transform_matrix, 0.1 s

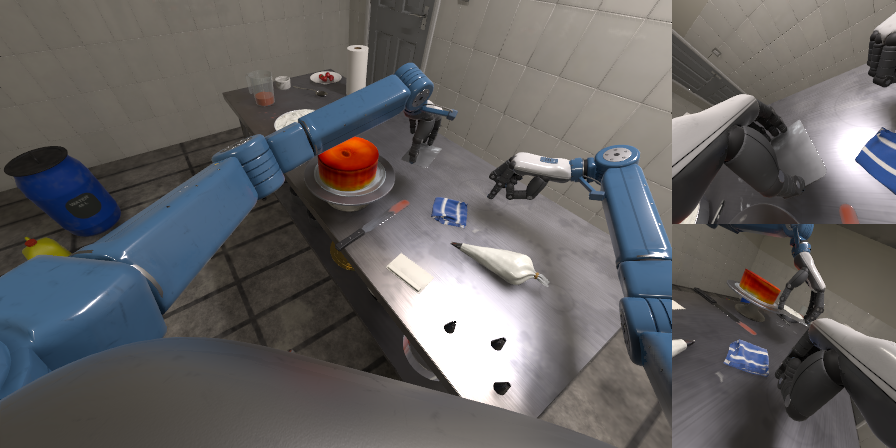R 879 -327 76, 4 41 -91, 35 85 40, 0, tips 30 62 114, 24 68 177, 9 62 105, -14 57 94, -32 55 85. L 963 -77 158, 7 -4 -100, -92 38 -8, 97, tips 21 -7 177, 30 -123 178, 6 -127 178, -18 -120 173, -39 -123 155. Camera 138 16 655, 65 16 -75, 23 -97 0
right matrix: -0.934 0.354 0.043 0.879 0.339 0.845 0.413 -0.327 0.110 0.400 -0.910 0.076; gripper: 0.000; thumb: 0.030 0.062 0.114; index: 0.024 0.068 0.177; middle: 0.009 0.062 0.105; ring: -0.014 0.057 0.094; little: -0.032 0.055 0.085
left matrix: -0.381 -0.922 0.068 0.963 -0.924 0.380 -0.036 -0.077 0.007 -0.077 -0.997 0.158; gripper: 0.097; thumb: 0.021 -0.007 0.177; index: 0.030 -0.123 0.178; middle: 0.006 -0.127 0.178; ring: -0.018 -0.120 0.173; little: -0.039 -0.123 0.155

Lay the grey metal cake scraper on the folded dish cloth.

right matrix: -0.934 0.354 0.043 0.879 0.340 0.845 0.413 -0.327 0.110 0.400 -0.910 0.076; middle: 0.009 0.062 0.106
left matrix: -0.316 -0.948 0.048 0.936 -0.949 0.315 -0.018 -0.113 0.002 -0.051 -0.999 0.147; gripper: 0.082; thumb: 0.022 -0.028 0.176; index: 0.029 -0.114 0.178; middle: 0.006 -0.119 0.177
